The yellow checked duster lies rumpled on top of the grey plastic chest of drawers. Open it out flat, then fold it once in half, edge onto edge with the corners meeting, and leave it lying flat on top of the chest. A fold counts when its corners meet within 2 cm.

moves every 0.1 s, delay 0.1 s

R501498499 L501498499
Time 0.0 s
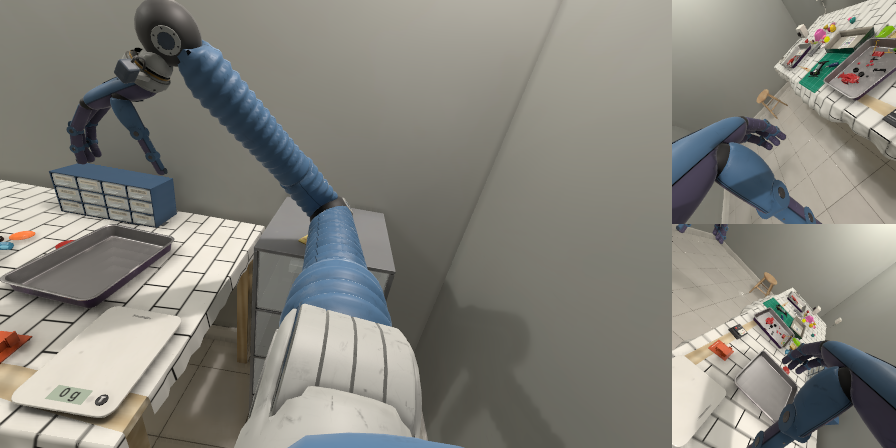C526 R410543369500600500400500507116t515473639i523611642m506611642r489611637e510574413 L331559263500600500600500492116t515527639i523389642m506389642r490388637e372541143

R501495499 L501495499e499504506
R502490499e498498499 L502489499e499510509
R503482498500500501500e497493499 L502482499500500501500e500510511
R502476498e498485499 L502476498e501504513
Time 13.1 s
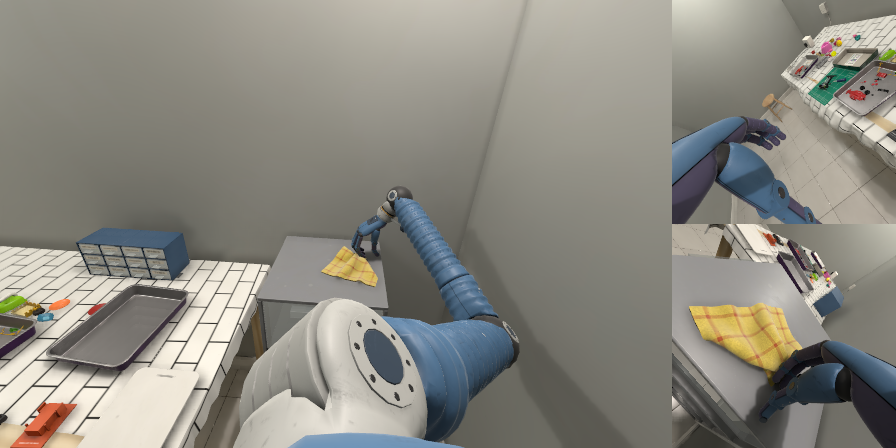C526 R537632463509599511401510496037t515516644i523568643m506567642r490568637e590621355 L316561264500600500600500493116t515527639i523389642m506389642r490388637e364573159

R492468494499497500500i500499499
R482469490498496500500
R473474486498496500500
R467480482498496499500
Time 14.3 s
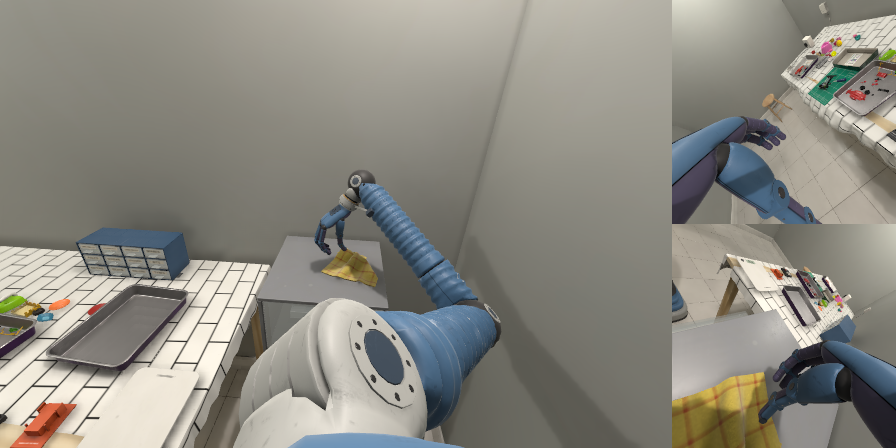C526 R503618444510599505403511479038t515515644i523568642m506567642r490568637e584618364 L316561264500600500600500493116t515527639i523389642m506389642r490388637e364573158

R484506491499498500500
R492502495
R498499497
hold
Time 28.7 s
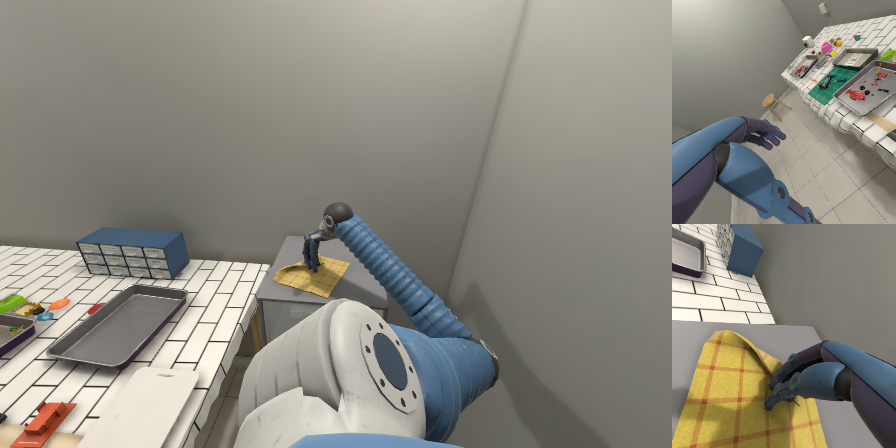C526 R485633440495599490445505583007t515530644i524552642m506552642r490554637e582634352 L316561264500600500600500493116t515527639i523389642m506389642r490388637e364573159

R485494517502490501500
R485494518501490501500
R483494518501490501500
R483495517502490501500
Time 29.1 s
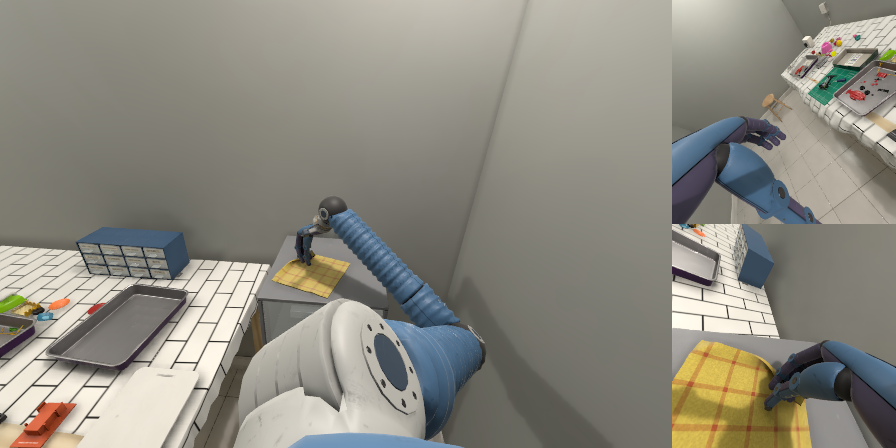C526 R478632448496600491433504574007t515530644i524552642m506552642r490554637e577631360 L317561264500600500600500493116t515527639i523389642m506389642r490388637e364573159

R483495516502490502500
R484495515501490501500
R485495514501491501500
R485495513501491501500
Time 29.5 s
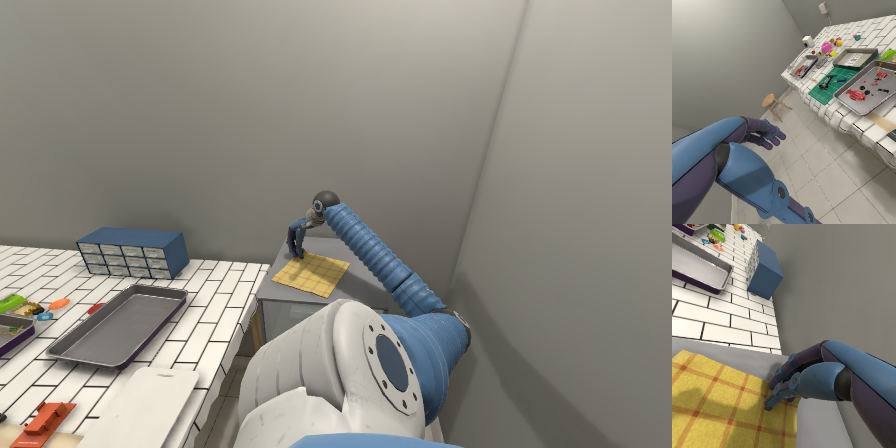C526 R471631456496600492423502563007t515530644i524552642m506552642r490554637e571628368 L317561264500600500600500493116t515527639i523389642m506389642r490388637e364573158

R487496511501492501500
R489496509501494501500t500498500i499502500m500502500r500501500
R491491507502497501500t500495500i499505500m500506500r500505500
R493484504502500500500t500491500i500508500m500509500r500508500
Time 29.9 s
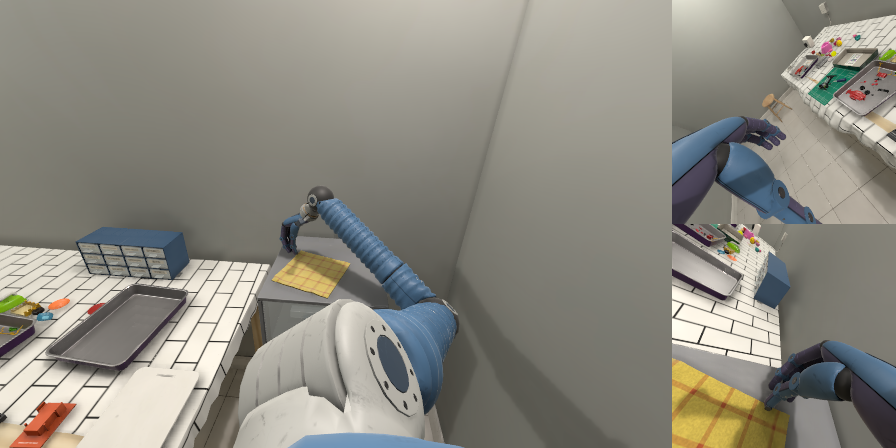C526 R465630461495600493416500554008t515530644i523553642m506553642r490554637e567625374 L317561264500600500600500493116t515527639i523389642m506389642r490388637e364573158

R498479501502501499500t500493500e498489509
R501477497502501499500
R506478493502501499500
R510481490502502499500
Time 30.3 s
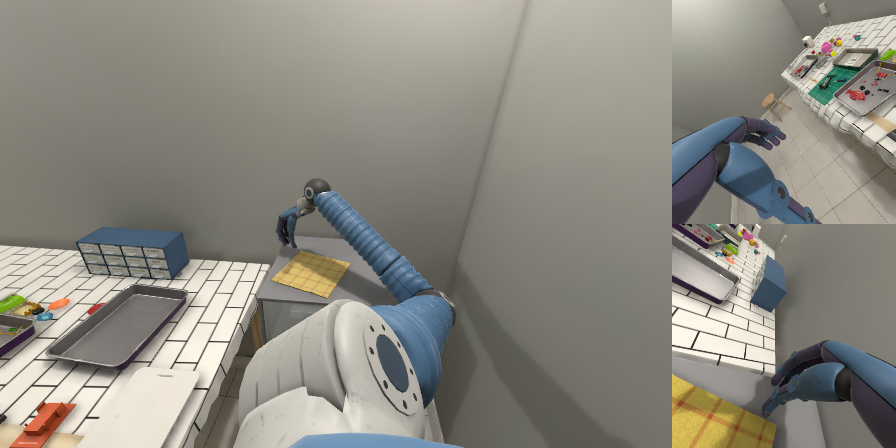C526 R463623462496600495416499554023t515523644i523561642m506561642r490562637e566622377 L317561264500600500600500493116t515527639i523389642m506389642r490388637e364573158

R512485490
R510488491501501499500
hold
hold
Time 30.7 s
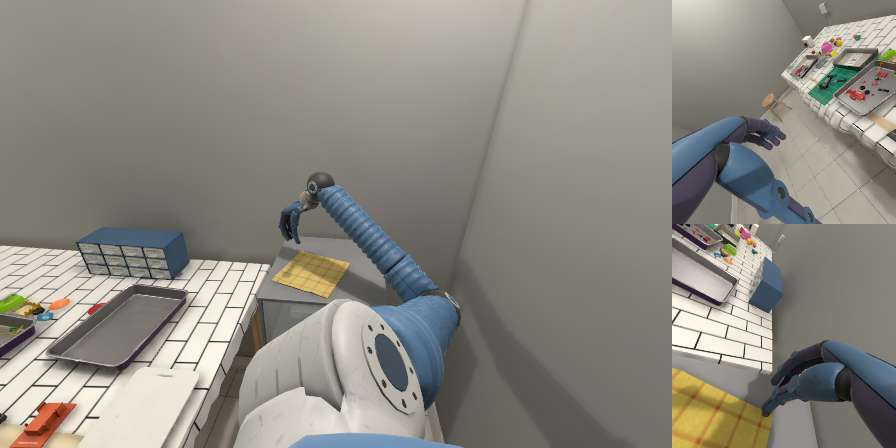C526 R467617459497600498417499556023t515523644i523561642m506562642r490562637e568621376 L317561264500600500600500493116t515527639i523389642m506389642r490388637e364573158

R501498499
hold
hold
hold
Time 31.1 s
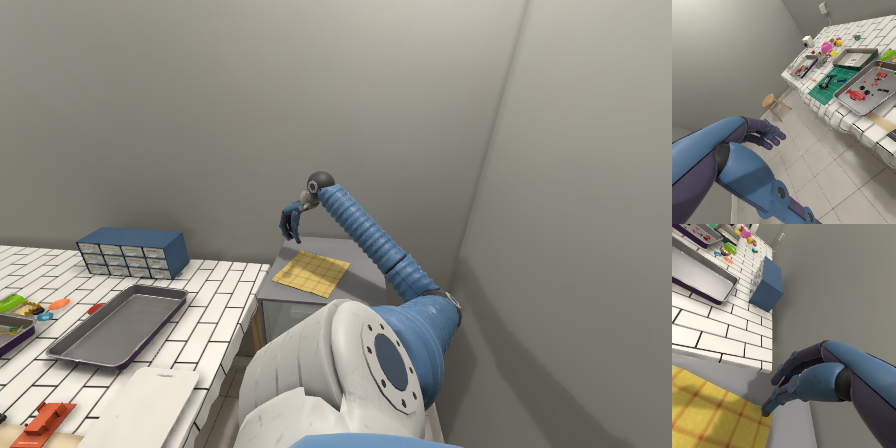C526 R468616458498600498417500556023t515523644i523561642m506562642r490562637e569621376 L317561264500600500600500493116t515527639i523389642m506389642r490388637e364573158

R507498494500499500500t500496500i500503500m500503500r500503500
R515499489500498500500
R522500485501497500500i500503500
R526501482501497500500r500501500
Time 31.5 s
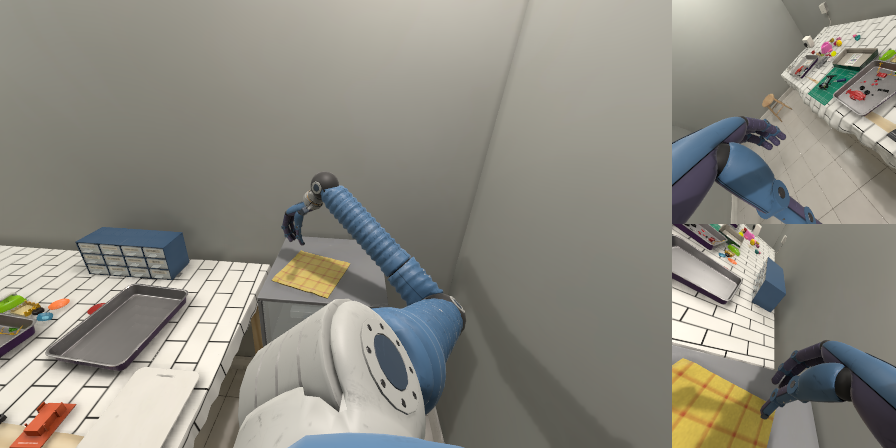C526 R472617456498600498416500554029t515519644i523564642m506564642r490565637e570622374 L317561264500600500600500493116t515527639i523389642m506389642r490388637e364573158

R529501478500496500500t500499500
R531501476500496500500
R532501474500496500500
R533501473500495499500e522506472
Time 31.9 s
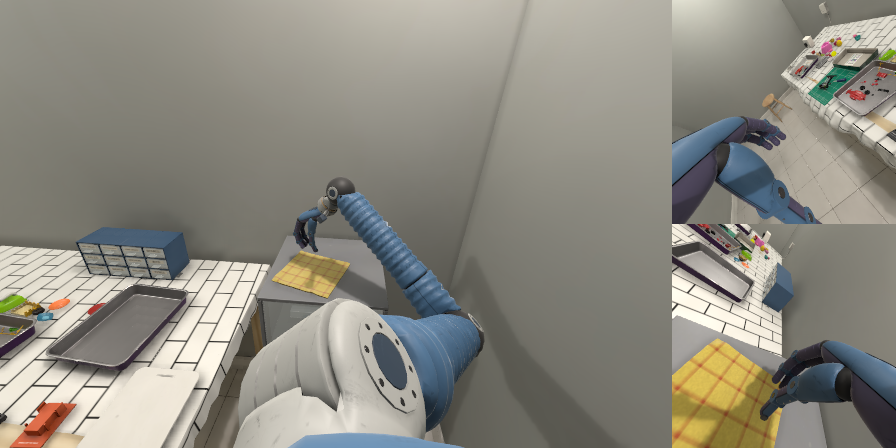C526 R483618447498600499413499550031t515518644i523565642m506564642r490565637e578626364 L317561264500600500600500493116t515527639i523389642m506389642r490388637e364573158

R534502472500495499500e522505471
R533504473500496499500
R530509475500496500500
R527513478500496500500
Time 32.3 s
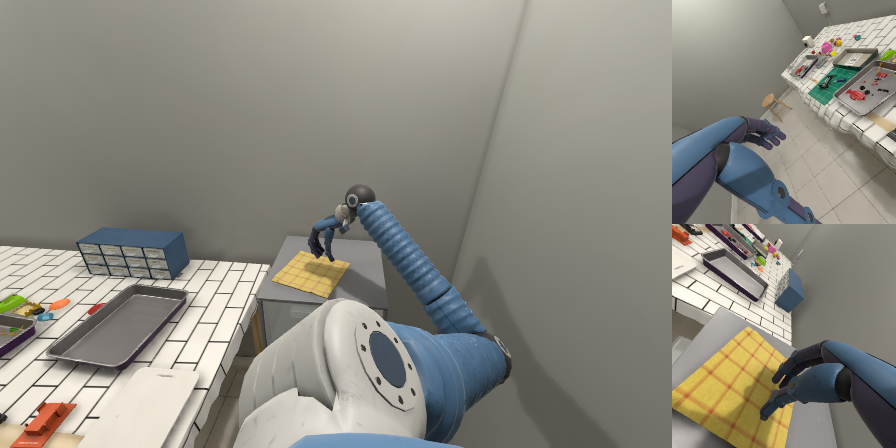C526 R497620436499600500410499544031t515518644i523565642m506564642r490565637e587629351 L316561264500600500600500493116t515527639i523389642m506389642r490388637e364573159

R523517484500496500500
R518519489500496500500
R512518494500497500500
R507515496
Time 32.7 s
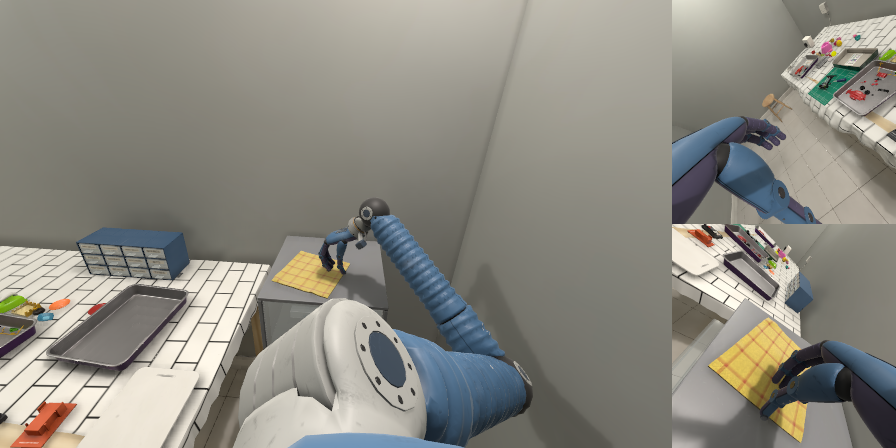C526 R506628430499600500408499539031t515518644i523565642m506564642r490565637e592634339 L316561264500600500600500493116t515527639i523389642m506389642r490388637e364573159

R504511498500499499500
R502507499
R501505499
R501505499
